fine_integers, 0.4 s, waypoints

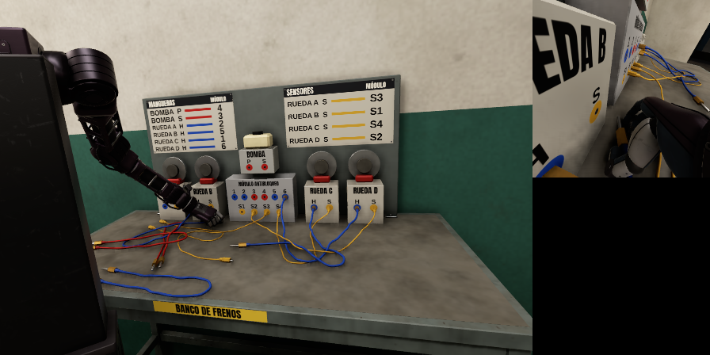R 405 -471 2, 37 -32 -87, -68 -73 -2, 25, tips 13 14 90, 13 65 92, 5 36 63, -8 34 56, -18 33 50. Base. Camera -688 -199 423, 88 -41 -22, -44 -90 -7
40523,-47117,190,26868,-10568,7070,2454,1296,1350,9028,1320,6500,9169,544,3629,6251,-843,3374,5575,-1826,3251,5041,0,0,0

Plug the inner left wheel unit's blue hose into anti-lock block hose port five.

36925,-45286,90,23345,-15617,6170,2491,1296,1350,9023,1293,6492,9169,572,3627,6263,-848,3450,5566,-1789,3257,5074,-3,2,-1
